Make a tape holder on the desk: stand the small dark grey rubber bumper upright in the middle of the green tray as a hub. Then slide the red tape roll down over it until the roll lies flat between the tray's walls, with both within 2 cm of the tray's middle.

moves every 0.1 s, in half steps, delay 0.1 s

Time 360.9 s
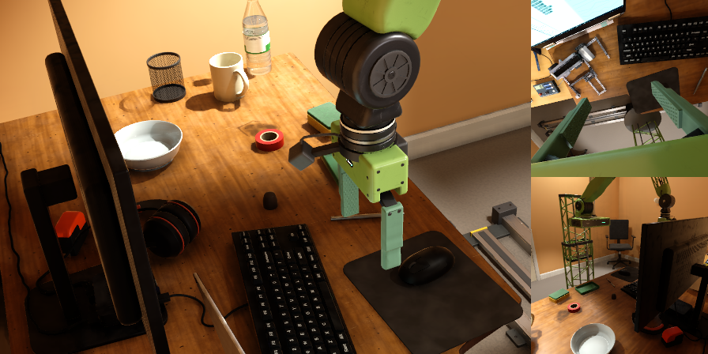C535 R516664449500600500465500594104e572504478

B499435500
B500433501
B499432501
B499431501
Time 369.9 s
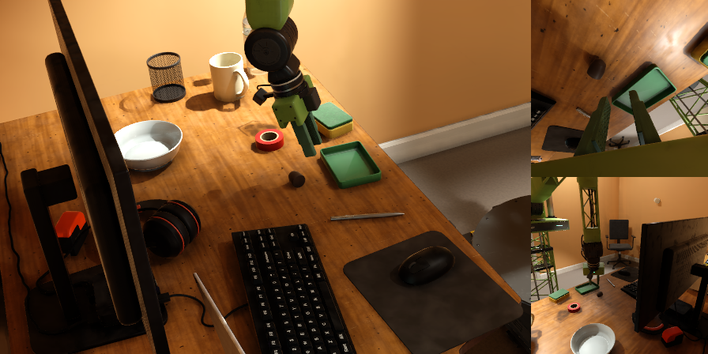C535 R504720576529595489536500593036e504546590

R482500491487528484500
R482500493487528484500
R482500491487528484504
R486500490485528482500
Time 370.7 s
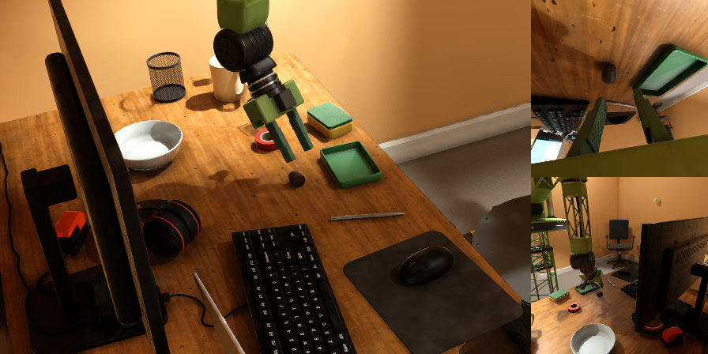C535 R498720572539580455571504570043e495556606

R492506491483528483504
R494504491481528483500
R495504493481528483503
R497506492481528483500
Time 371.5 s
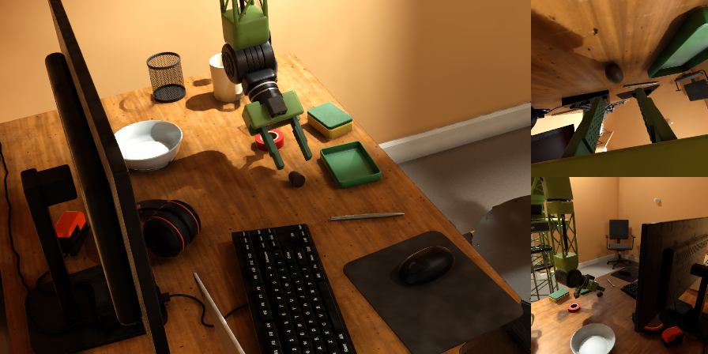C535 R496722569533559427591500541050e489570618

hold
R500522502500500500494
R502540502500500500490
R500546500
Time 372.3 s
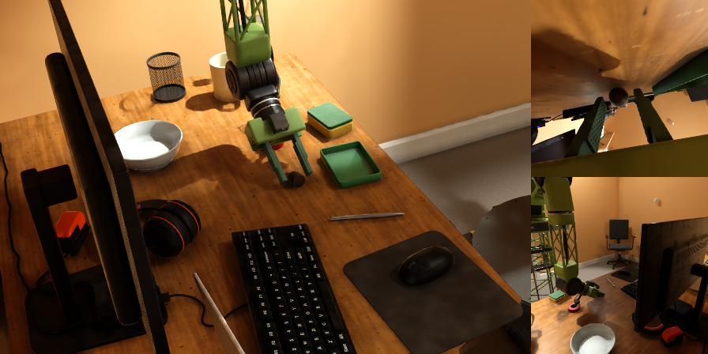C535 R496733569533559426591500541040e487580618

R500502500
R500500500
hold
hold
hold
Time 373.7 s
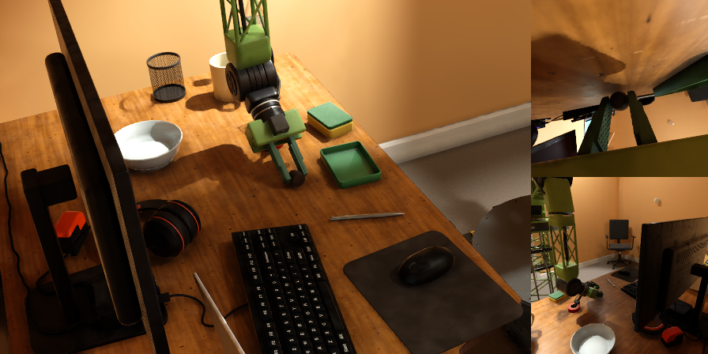C535 R496731569533559426591500541027e487578618

R503460504512492508500
R503468506519486513500
R506478509525482516500
R506488509530482517500
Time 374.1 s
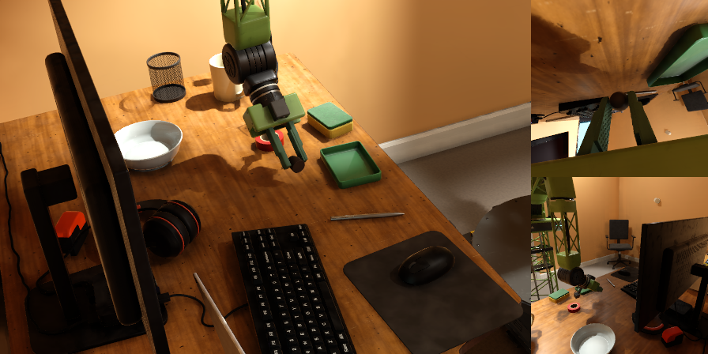C535 R497724571534570437587502549027e491565613

R506492509530482519500
R506492511528480519500
R508494513528480519500
R510494512528480519500
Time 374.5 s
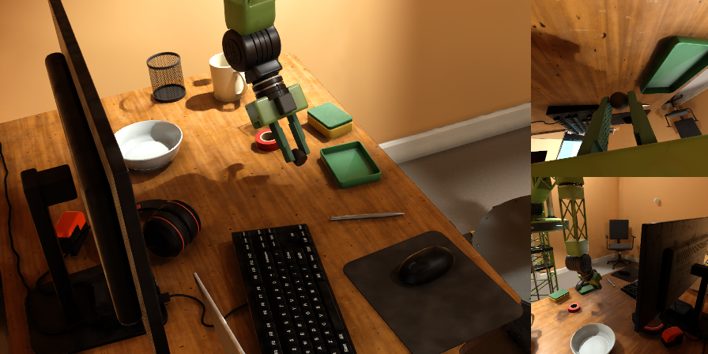C535 R498722573530585458579502561027e497554604

R512494512526480520500
R512494512526480522500
R515496514524480520500
R514496512524480520500
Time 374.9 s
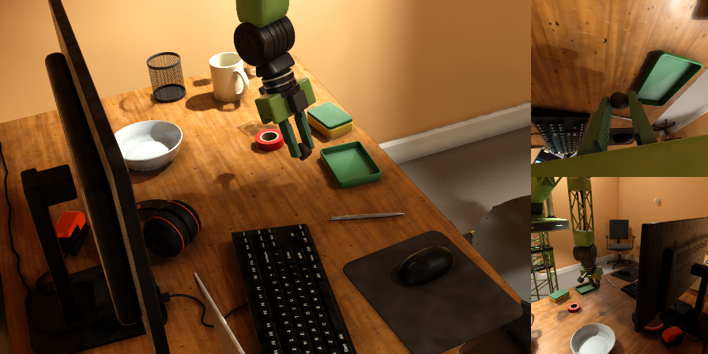C535 R500721575523594476571501571027e501548597

R517498513524478520500
R516498511522478520500
R518498511520480521500
R518498511520480521500
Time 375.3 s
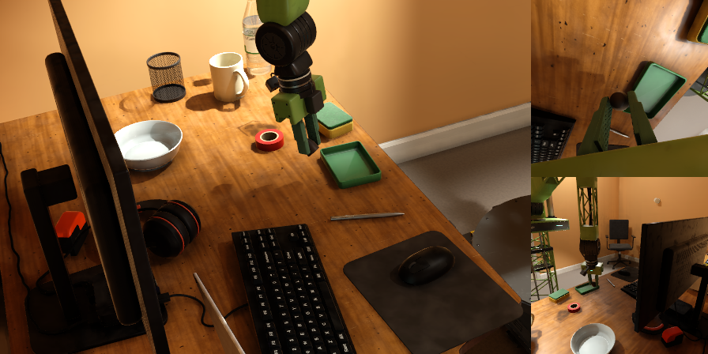C535 R504720578509599496557498582027e508542585

R518498511518478519500
R518500511518478519500
R518502511516480520500
R518500509514480520500
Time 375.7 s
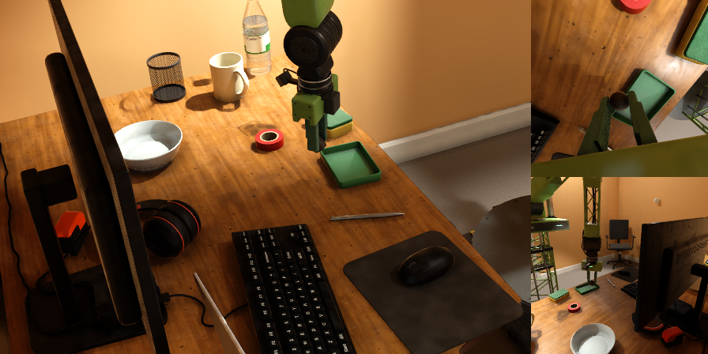C535 R507720580494599509544495590027e512541576

R518498509514478520500
R518498507511478518500
R518498507509480519500
R516498507509480519500
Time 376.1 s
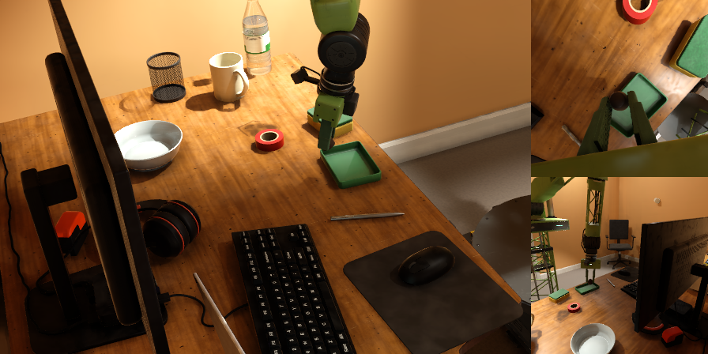C535 R511719582479597514530492595027e515543568

R515498505507478517500
R515498503505480517500
R517498503505480517500
R516500501503480516500
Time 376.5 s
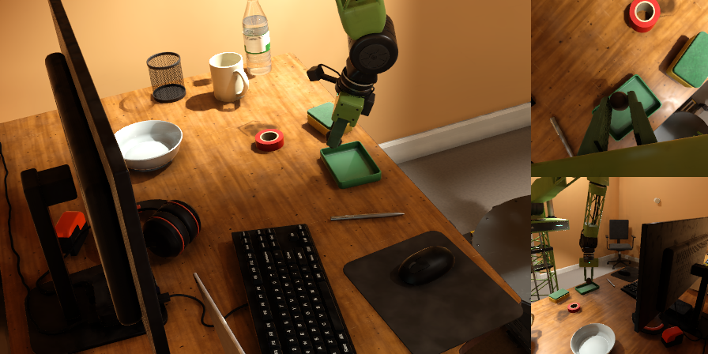C535 R514719583465592515516491598027e517547562

R514504501501482516500
R513504502499482516500
R512504500499482514500
R510506500497484515500
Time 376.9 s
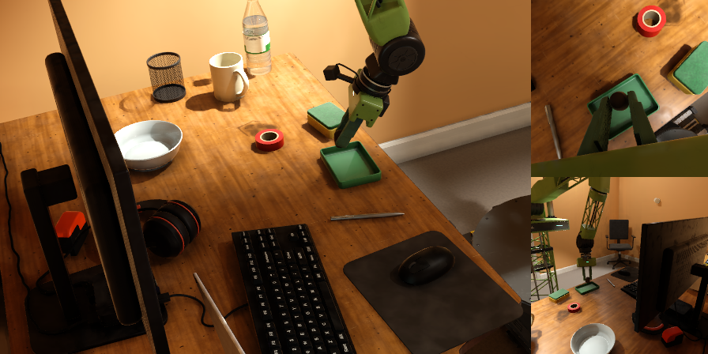C535 R517720583453588509504492600027e516554558

R510508500495484515500
R510510498494484513500
R508508497492486514500
R506512497492488514500
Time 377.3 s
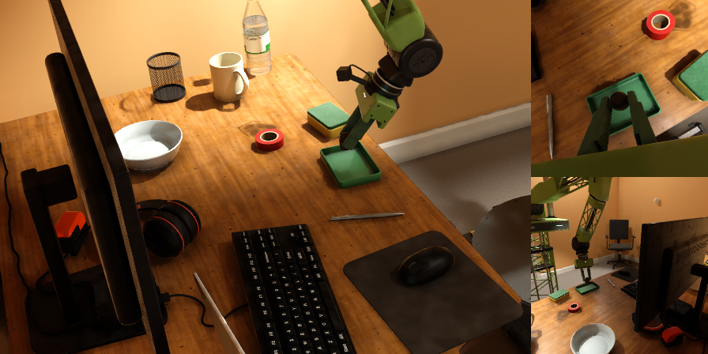C535 R519721583444583500493496600027e512564557

R506518497492490512500
R504524499493492507500
R502526500
R502522502
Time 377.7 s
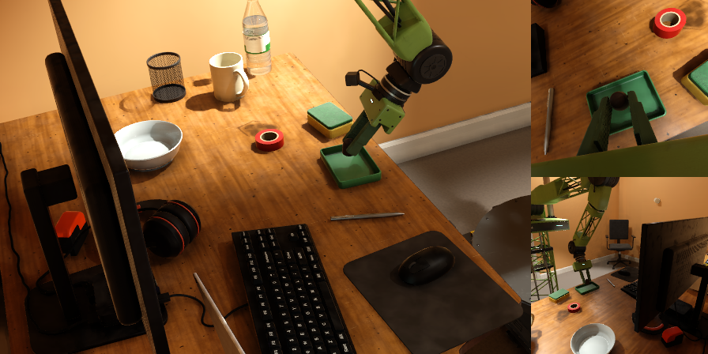C535 R520725582439579493488499599027e510573558

R500510500
hold
hold
hold
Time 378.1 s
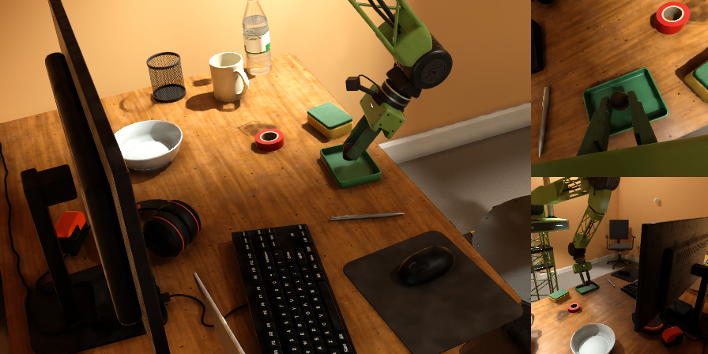C535 R520727582439579493488500599027e509577558

R502514500
R504526501
R504528501
R502520500
R500512500
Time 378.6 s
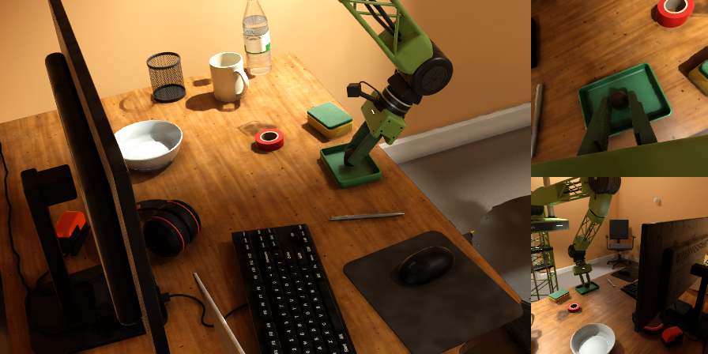C535 R521732583439579493488500599027e508583557

R500508500500500500514
R500502500498500500513
hold
hold
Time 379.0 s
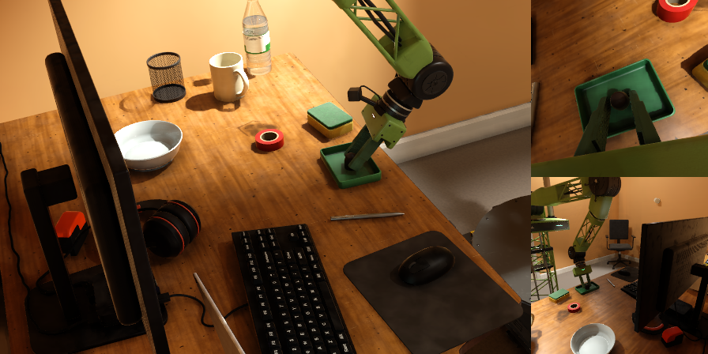C535 R521733582439579492488500599037e508584557

hold
hold
R498470500
R496442503502500498511
R482436515502502489500
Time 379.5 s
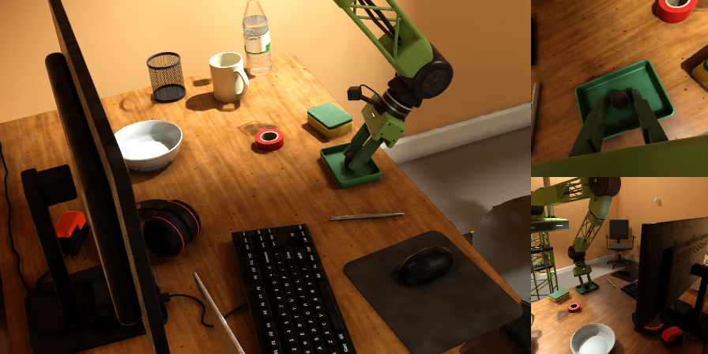C535 R520731582439579492488500599040e508582557

R463448529504502479520
R437466546503502473500
R424480554503504471513
R417494558504502469500
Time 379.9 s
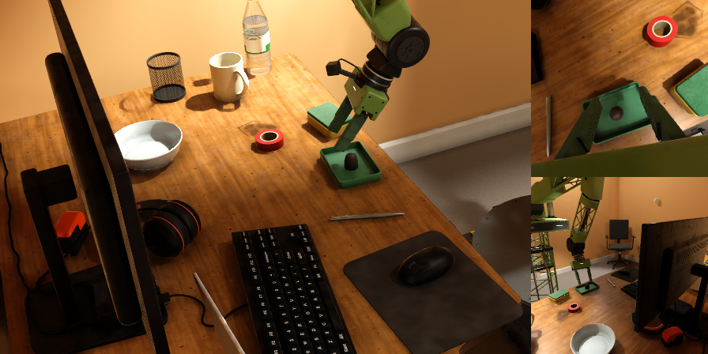C535 R513720588449586495489500599061e506558573

R417500558505498471514
R417504560503496471500
R419510557503494471508
R428514552504488469500
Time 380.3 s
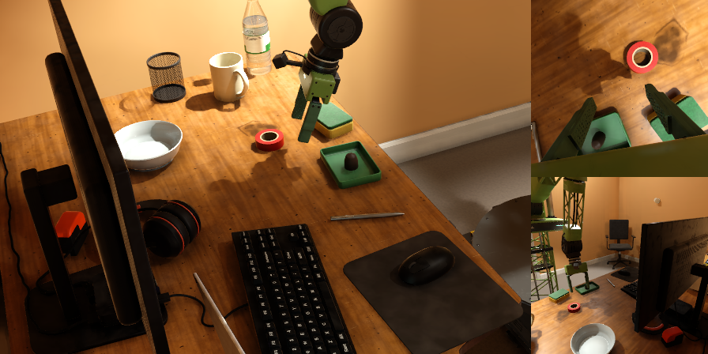C535 R493720602471596497488499599085e501544604

R441520543506486466500
R457526532506484468500
R476528523505484471500
R490518512503490481500
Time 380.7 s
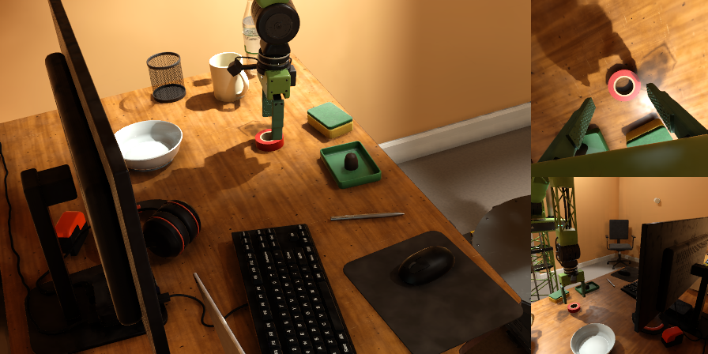C535 R482725611494600499477500597087e497547614

R497506505501496494500
hold
hold
R500520500
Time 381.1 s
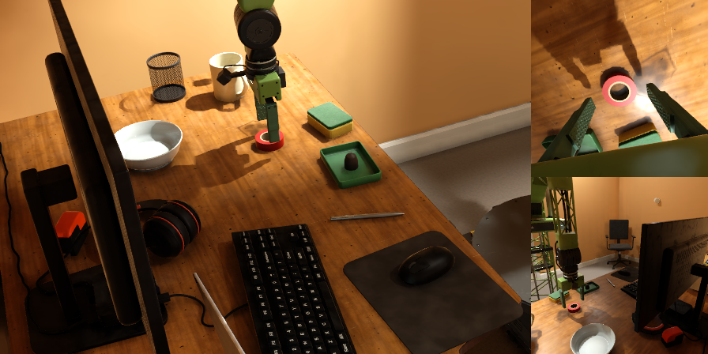C535 R481726612500600500474500597087e496548615

R502536500
R500540500
R500530500
R500516500
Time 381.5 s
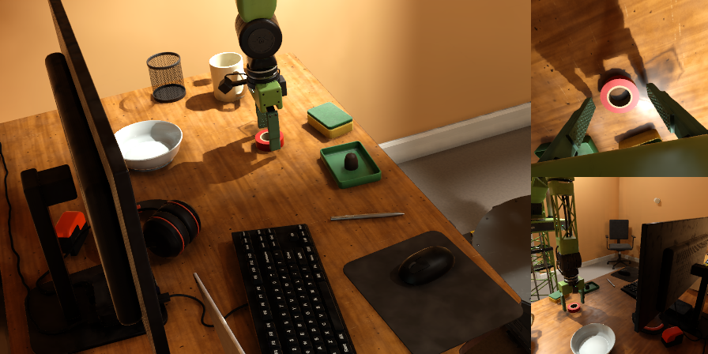C535 R481732612500600500474500597087e494554614

hold
hold
hold
R500500500500500500461
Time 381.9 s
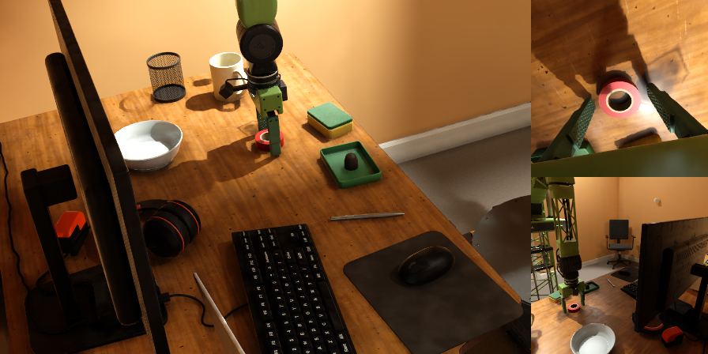C535 R481734612500600500474500597087e494556614

hold
hold
hold
hold
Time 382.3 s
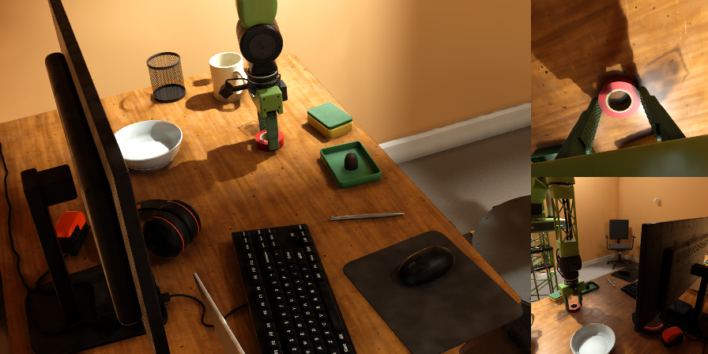C535 R481734612500600500474500597059e494556614

hold
R500486500
R500462500
R509442494
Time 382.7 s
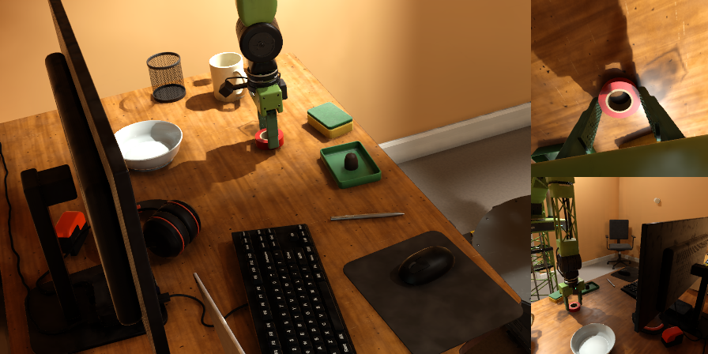C535 R481732612500600500474500597059e494555614

R525438483
R549450467
R570466451
R585482440
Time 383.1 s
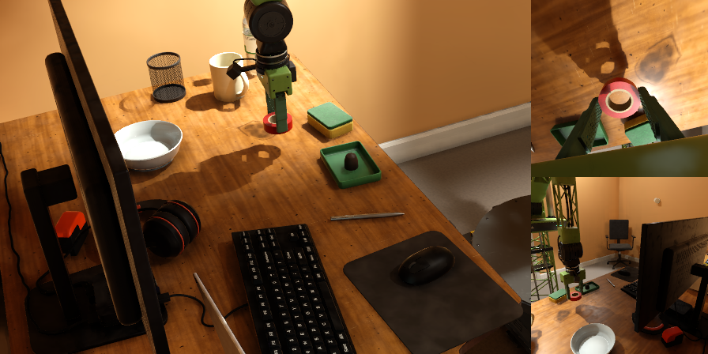C535 R491720605499600500474500597059e501541608

R590494437
R589500439
R587502440
R581506445
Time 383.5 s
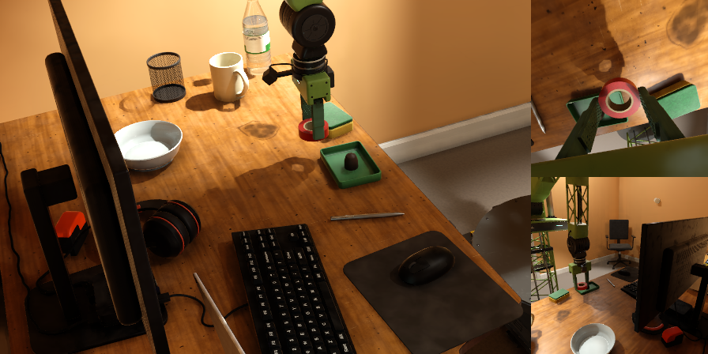C535 R510719592499600500474500597059e506540591

R571510453
R554516464
R538520475
R521518484
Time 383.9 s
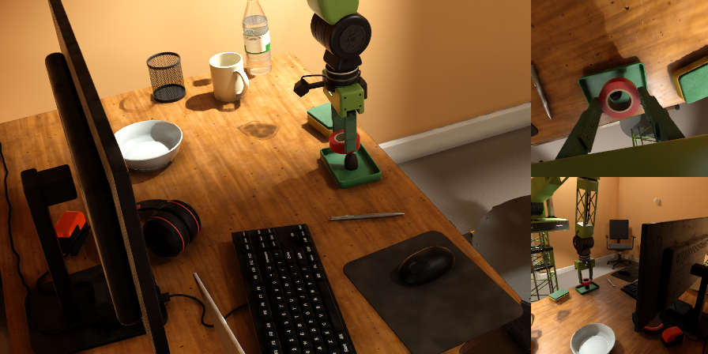C535 R522722584500600500474500597059e510544578

hold
R502502500
hold
hold
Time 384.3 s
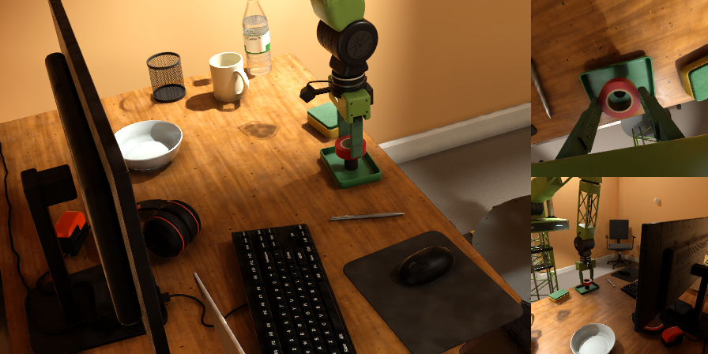C535 R523723583500600500474500597059e510545577

R500510500
R500522500
R500528500
R500526500
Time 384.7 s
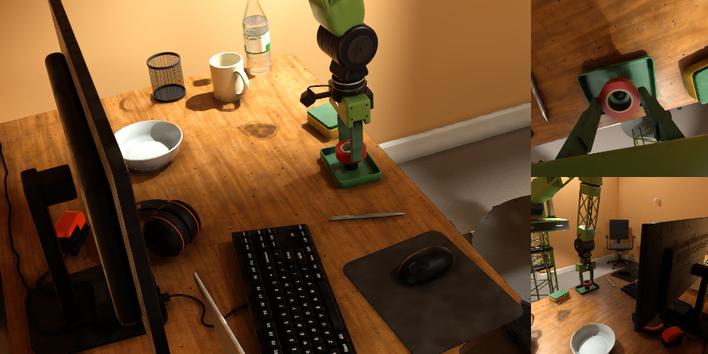C535 R523727583500600500474500597059e508550576

R500524500
R500524500
R500518500
R500512500
